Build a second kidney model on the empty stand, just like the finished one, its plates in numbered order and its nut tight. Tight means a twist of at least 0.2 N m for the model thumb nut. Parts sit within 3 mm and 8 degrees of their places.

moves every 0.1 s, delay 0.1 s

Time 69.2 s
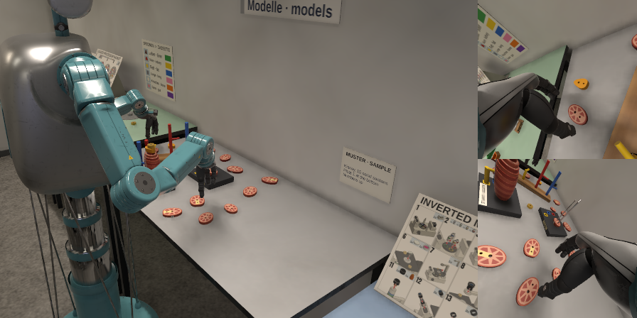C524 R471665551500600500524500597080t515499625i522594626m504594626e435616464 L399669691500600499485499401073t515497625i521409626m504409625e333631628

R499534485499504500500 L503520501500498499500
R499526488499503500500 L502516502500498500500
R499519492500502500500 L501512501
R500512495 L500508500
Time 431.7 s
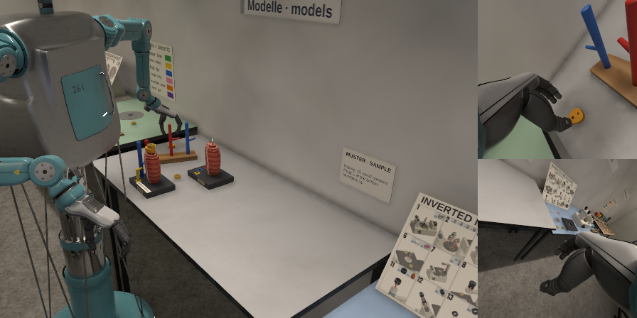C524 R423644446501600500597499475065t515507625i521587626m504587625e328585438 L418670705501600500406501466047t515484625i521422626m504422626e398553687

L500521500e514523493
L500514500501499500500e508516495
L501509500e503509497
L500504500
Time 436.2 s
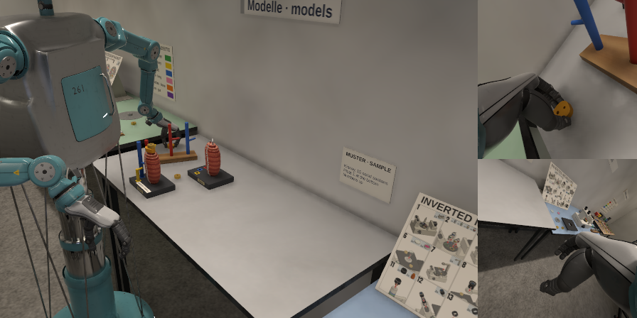C524 R423644446501600500597499475065t515507625i521587626m504587625e328586437 L419684705501600500405501469027t514481625i521438626m504439625e402568683

hold
L501500500
L501498500
L500496500
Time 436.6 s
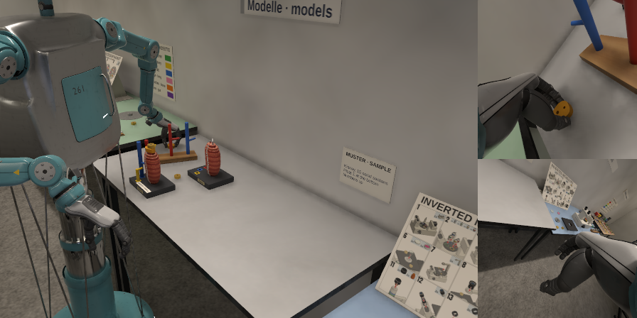C524 R423644446501600500597499475065t515507625i521587626m504587625e328586437 L419683705501600500405501469027t514480625i521437626m504439625e402568683

L500494500
L500493499
L500495500t503482496i500512496
L500498500
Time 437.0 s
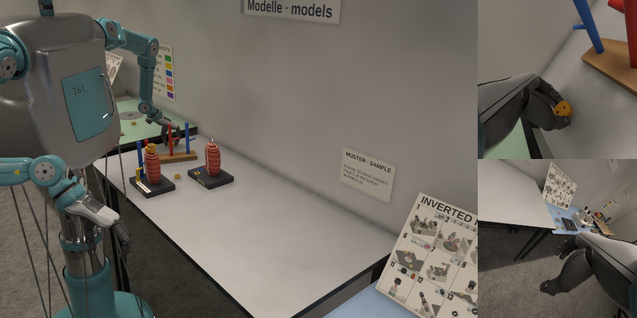C524 R423644446501600500597499475065t515507625i521587626m504587625e328586437 L419681705501600501405501469027t514480625i521437626m504439625e401565684

hold
hold
L500495500500503500500
L500491500500506500500
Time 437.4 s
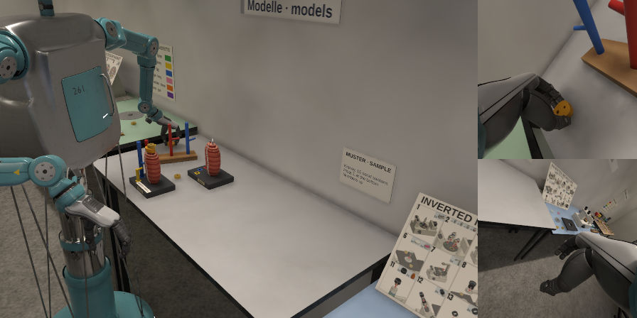C524 R423644446501600500597499475065t515507625i521587626m504587625e328586437 L419680705501600500404501471027t514480625i522437626m504439625e401564685

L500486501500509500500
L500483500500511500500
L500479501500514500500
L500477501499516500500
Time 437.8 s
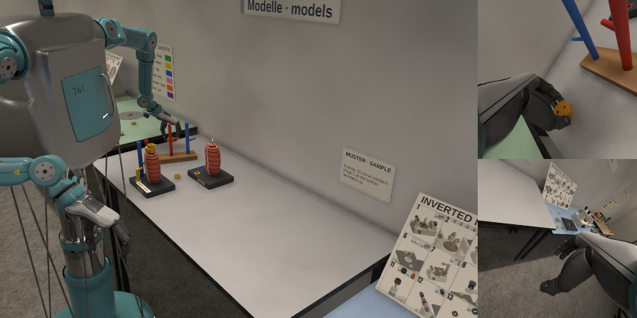C524 R423644446501600500597499475065t515507625i521587626m504587625e328586437 L419673705501600501401501486027t515480625i522437626m504439625e399558687

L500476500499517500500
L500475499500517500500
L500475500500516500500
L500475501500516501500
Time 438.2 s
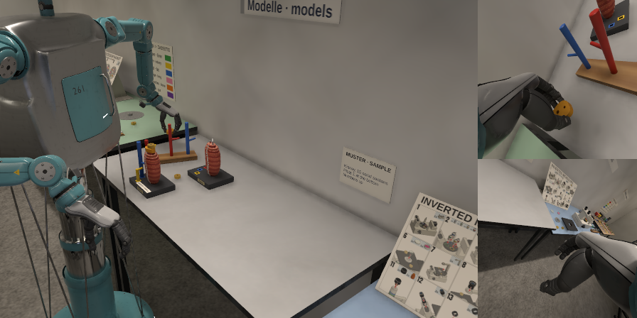C524 R423644446501600500597499475065t515507625i521587626m504587625e328586437 L419662705501600501401501511027t515480625i522437626m504439625e395548688

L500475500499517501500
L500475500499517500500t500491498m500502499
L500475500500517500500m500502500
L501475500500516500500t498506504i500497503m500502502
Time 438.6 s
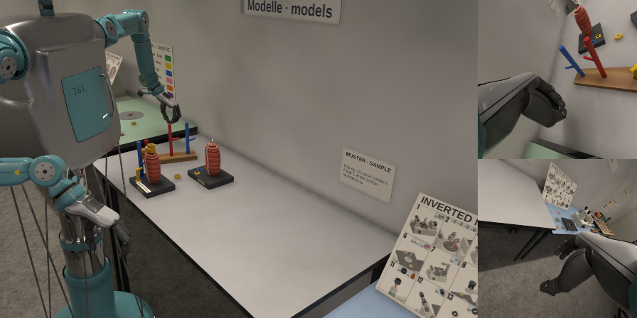C524 R423644446501600500597499475065t515507625i521587626m504587625e328586437 L419652705501600501406500535001t516462621i521449623m504443623e392540689

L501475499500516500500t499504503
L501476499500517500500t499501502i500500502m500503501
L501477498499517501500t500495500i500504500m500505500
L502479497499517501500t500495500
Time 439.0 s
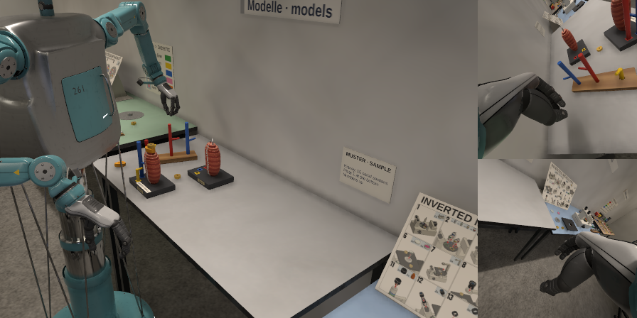C524 R423644446501600500597499475065t515507625i521587626m504587625e328586437 L420641704500600500418500557002t515464624i521447626m504447625e390532688

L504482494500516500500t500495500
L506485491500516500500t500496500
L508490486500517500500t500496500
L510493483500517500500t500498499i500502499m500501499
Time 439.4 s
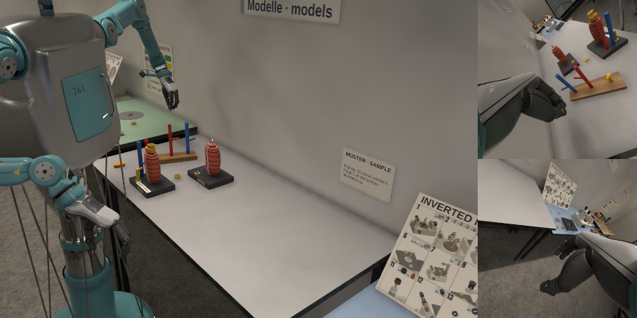C524 R423644446501600500597499475065t515507625i521587626m504587625e328586437 L422635701500600501434500575000t515460624i521449626m504449625e391528687

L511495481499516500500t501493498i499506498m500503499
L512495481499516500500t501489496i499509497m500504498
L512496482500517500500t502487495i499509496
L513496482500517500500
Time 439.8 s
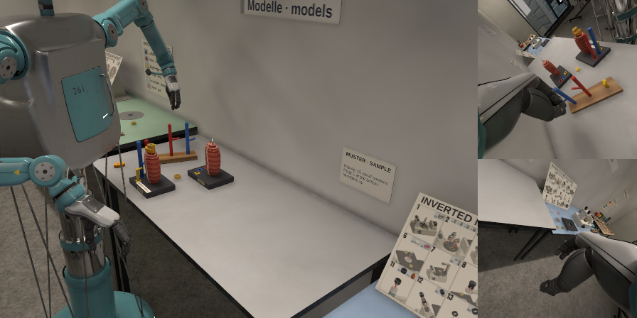C524 R423644446501600500597499475065t515507625i521587626m504587625e328586437 L427633693500600501454500589000t515458624i521450625m504451624e393527686

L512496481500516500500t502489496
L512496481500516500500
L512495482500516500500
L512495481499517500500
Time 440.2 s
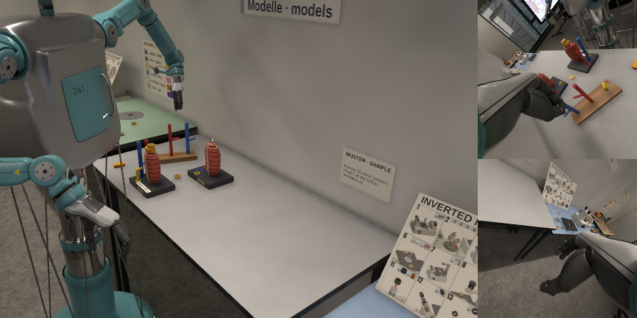C524 R423644446501600500597499475065t515507625i521587626m504587625e328586437 L432631685500600501477499597000t515458623i521450625m504451624e396526686

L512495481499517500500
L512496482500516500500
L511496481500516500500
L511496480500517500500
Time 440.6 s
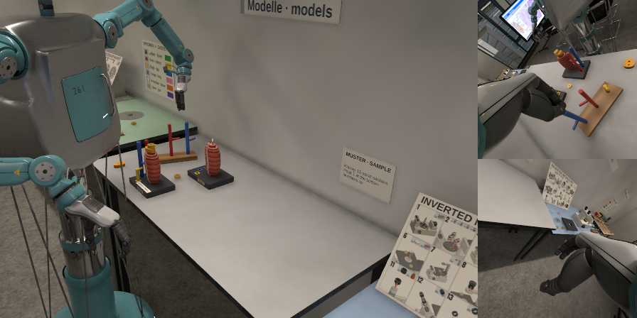C524 R423644446501600500597499475065t515507625i521587626m504587625e328586437 L437629677501600500502500600000t515458623i521450625m504451624e399527685

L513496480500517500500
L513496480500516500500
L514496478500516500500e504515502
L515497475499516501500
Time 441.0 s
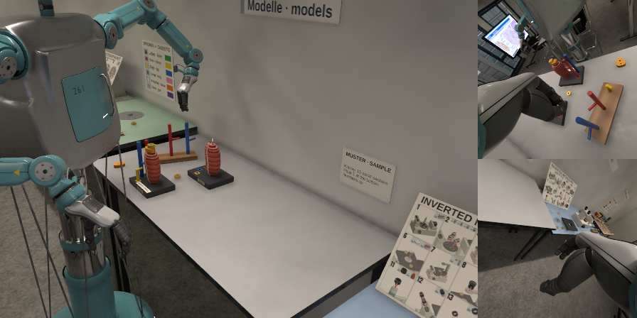C524 R423644446501600500597499475065t515507625i521587626m504587625e328586437 L442627668500600500526500597000t515458623i521450625m504451624e402531685

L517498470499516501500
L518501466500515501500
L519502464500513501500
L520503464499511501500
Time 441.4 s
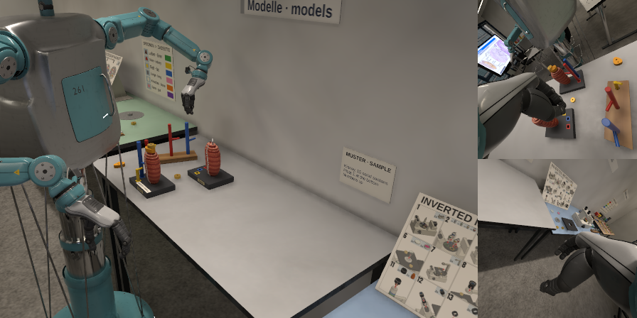C524 R423644446501600500597499475065t515507625i521587626m504587625e328586437 L450627654499600500547501588000t514458623i521450625m504451624e404548686

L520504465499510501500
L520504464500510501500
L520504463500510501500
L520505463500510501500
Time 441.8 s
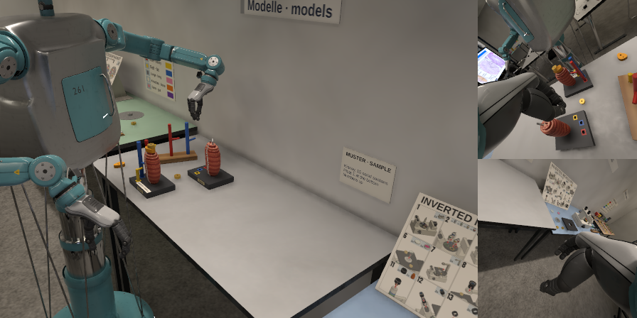C524 R423644446501600500597499475065t515507625i521587626m504587625e328586437 L458629638497600499559503580000t514458623i521450625m504451624e412571678

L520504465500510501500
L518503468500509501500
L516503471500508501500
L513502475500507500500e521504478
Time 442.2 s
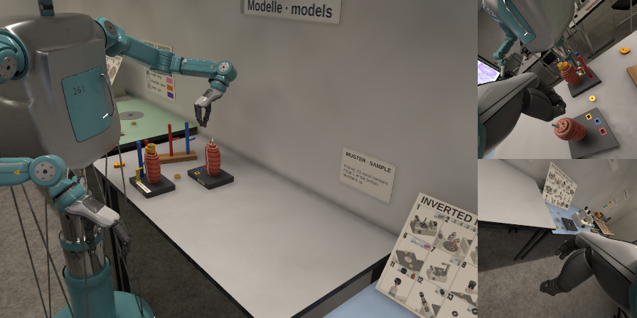C524 R423644446501600500597499475065t515507625i521587626m504587625e328586437 L466630625494600500570504572000t514458623i521450625m504451624e424580665

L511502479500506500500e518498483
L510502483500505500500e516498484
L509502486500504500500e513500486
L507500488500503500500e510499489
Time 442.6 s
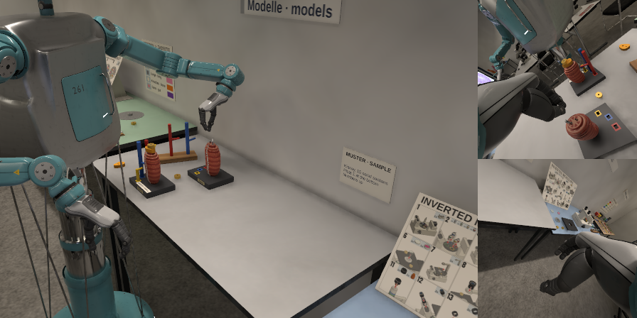C524 R423644446501600500597499475065t515507625i521587626m504587625e328586438 L470631617494600500575504566000t514458623i521450625m504451624e430580658

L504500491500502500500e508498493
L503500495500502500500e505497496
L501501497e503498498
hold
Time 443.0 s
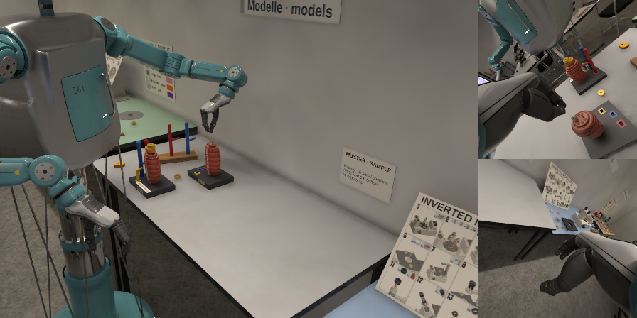C524 R423644446501600500597499475065t515507625i521587626m504587625e328586438 L471631614494600500577504564000t514458623i521450625m504451624e433579656

L500500500
hold
L499500501i499508497
L494501504t502493498i499505498m500500499
L487501508t501499500i500499500m500496501
